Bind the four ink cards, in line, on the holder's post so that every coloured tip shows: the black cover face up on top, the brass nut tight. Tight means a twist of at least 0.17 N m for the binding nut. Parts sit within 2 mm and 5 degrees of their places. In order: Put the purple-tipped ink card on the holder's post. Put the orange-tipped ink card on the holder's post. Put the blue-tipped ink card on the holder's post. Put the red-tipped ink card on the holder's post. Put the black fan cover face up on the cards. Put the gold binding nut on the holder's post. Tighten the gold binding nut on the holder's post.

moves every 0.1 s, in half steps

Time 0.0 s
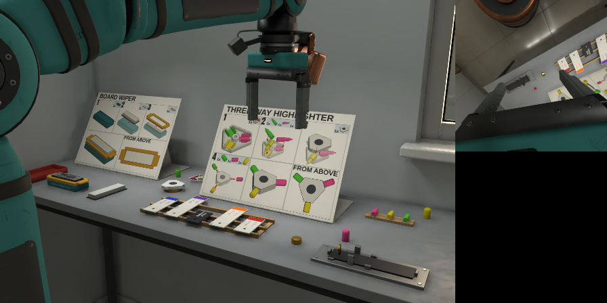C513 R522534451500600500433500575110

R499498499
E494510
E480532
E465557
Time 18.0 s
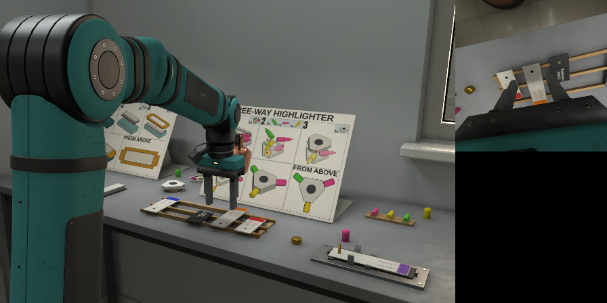C513 R495597502500600499413501549058

R492538502
R497522499
hold
hold
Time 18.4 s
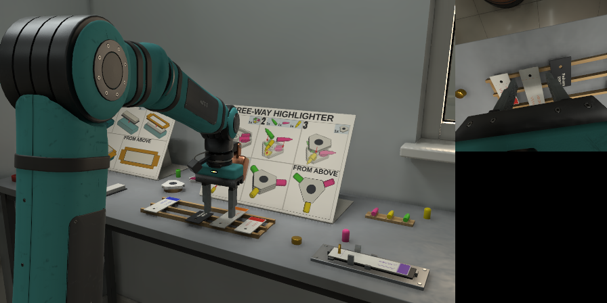C513 R494602503500600500412500547058

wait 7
R501498497
R503496496
hold
hold
hold
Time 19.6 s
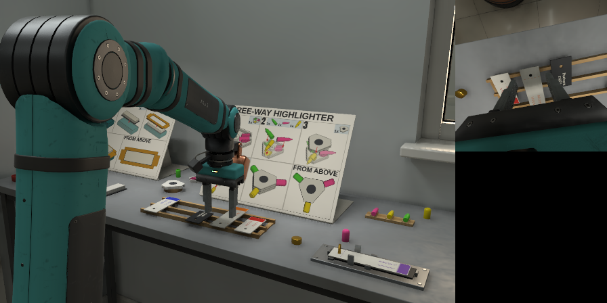C513 R494601503500600500412500547058

R501510497500500500494
R501520497500502500492
R501526497
R500524496
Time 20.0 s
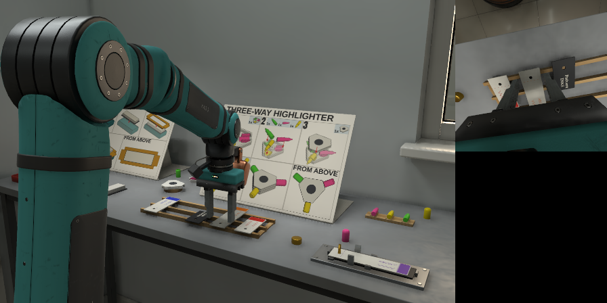C513 R495605503500600500412500548050

R500518496
R501514497
R501506497
hold
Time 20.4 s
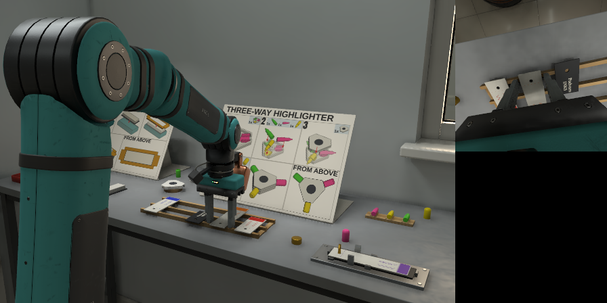C513 R495608502500600500412500548050

hold
R501498497500500500486
hold
hold
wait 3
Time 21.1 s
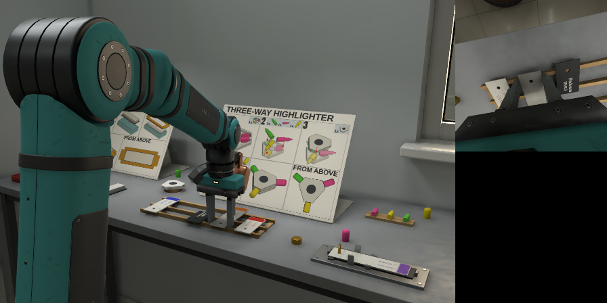C513 R495608502500600500412500548043

R499480498
R501460497
R508430493502506499500
R520414487502514499500
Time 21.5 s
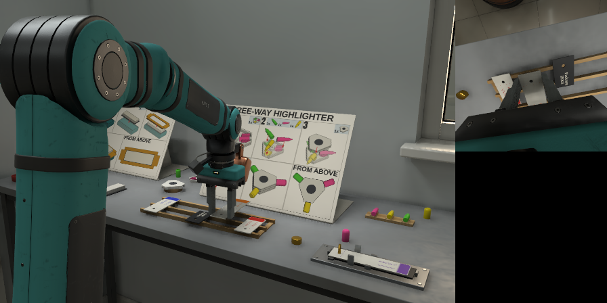C513 R496600502500600500414500550043

R547426469500534500500
R573454451498554501500
R590482441498566501500
R598492439500568500500
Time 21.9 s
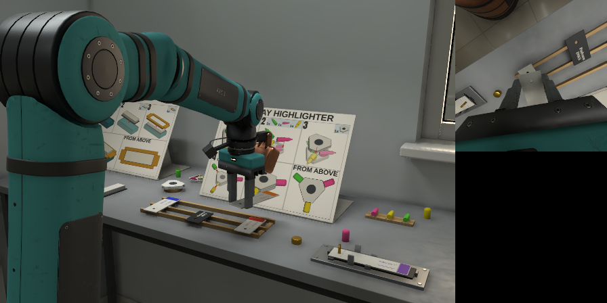C513 R509592494499600500435499576043

R597496438500568497500
R597496438500570497500
R594498440499570497500
R595500440498570499500
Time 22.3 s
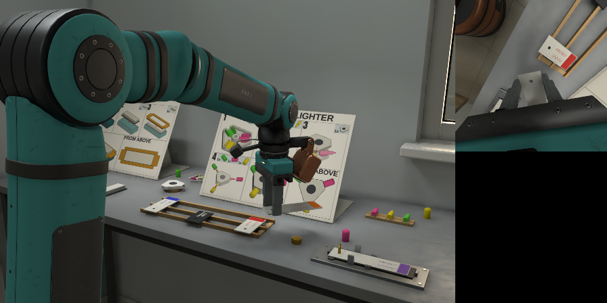C513 R527592483499600501475499597043

R595500440498568499500
R595500439498568498500
R597500438498570498500
R596500439500568498500
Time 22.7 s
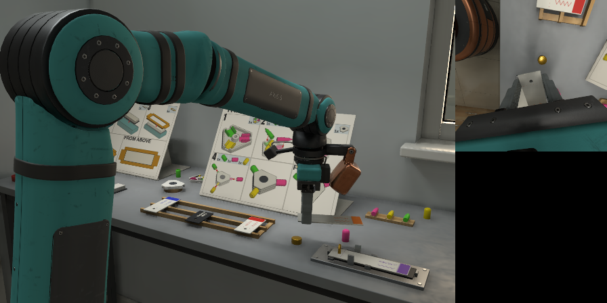C513 R543592473500600500514500599043

R589508445500564498500
R576516451499556498500
R553534465499540498500
R530546479499522498500
